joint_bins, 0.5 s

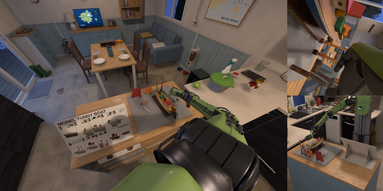R joints -12 55 58 17 -22, 441 -669 148, 56 -74 -37, 77 63 -10, 26, tips 15 19 124, 15 75 125, 7 43 74, -10 40 66. Torso joints 941. Base. Head -37 49. Camera 112 -47 793, 53 -39 -75, -60 -80 0

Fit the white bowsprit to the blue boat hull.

168 106 112 92 121 68 128 128 128 128 128 128 128 128 128 128 128 128 128 128 128 128 128 128
